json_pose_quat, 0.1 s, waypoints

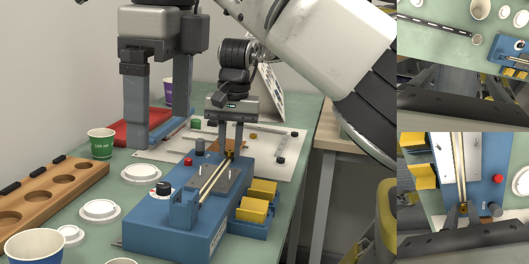R 335 -76 906, 0 0 -100, 99 14 0, 21. L 302 394 1112, 0 0 -100, 0 -100 0, 110. Base. Camera 122 837 1261, 28 -90 -32, -95 -31 4
{"right": {"position": [0.335, -0.076, 0.906], "rotation": [0.001, -0.657, -0.754, -0.001], "gripper": 0.021}, "left": {"position": [0.302, 0.394, 1.112], "rotation": [0.001, 1.000, 0.001, 0.000], "gripper": 0.110}, "base": [0.000, 0.000, 0.000]}

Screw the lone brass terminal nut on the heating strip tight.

{"right": {"position": [0.336, -0.078, 0.906], "rotation": [0.001, -0.724, -0.690, 0.001], "gripper": 0.019}, "left": {"position": [0.303, 0.393, 1.112]}, "base": [-0.001, 0.000, 0.000]}
